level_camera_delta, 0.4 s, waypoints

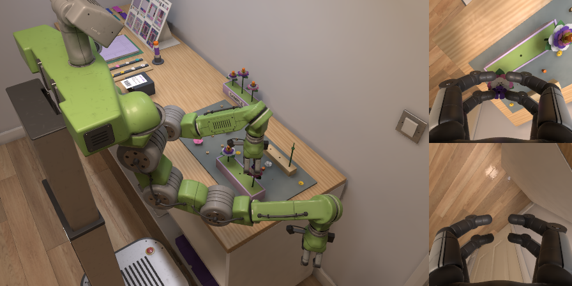R 312 1117 639, 0 100 0, 20 0 98, 24, tips 19 -20 130, 18 20 130, -18 20 131, -18 -20 131. L 133 1011 930, -2 100 4, 4 -4 100, 13, tips 18 15 131, 18 -15 130, -18 -16 131, -18 15 131. Base. Camera 1180, 0 69 72, 100 0 0

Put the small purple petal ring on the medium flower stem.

R500500500500500500499t500500500i500500500m500500500r500500500 L501502502t500500500i500500500m500507496r500495498 B500500500
